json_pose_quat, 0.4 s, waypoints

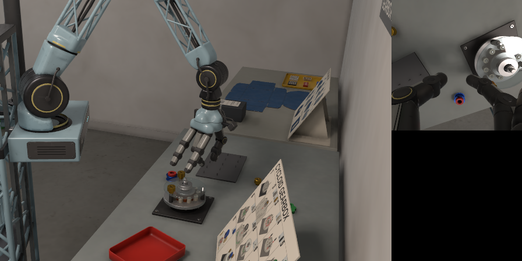R 577 -66 134, 1 0 -100, -78 -62 -1, 34, tips 0 -29 176, 30 122 159, 0 28 178, -30 125 157. Camera 334 -1448 792, 13 92 -37, 99 -12 5
{"arm": {"position": [0.577, -0.066, 0.134], "rotation": [0.004, -0.901, 0.433, -0.004], "gripper": 0.034, "thumb": [0.000, -0.029, 0.176], "index": [0.030, 0.122, 0.159], "middle": [0.000, 0.028, 0.178], "ring": [-0.030, 0.125, 0.157]}}

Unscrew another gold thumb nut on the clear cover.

{"arm": {"position": [0.525, -0.080, 0.148], "rotation": [0.002, -0.667, 0.745, 0.003], "thumb": [0.000, -0.030, 0.176], "index": [0.030, 0.125, 0.156]}}
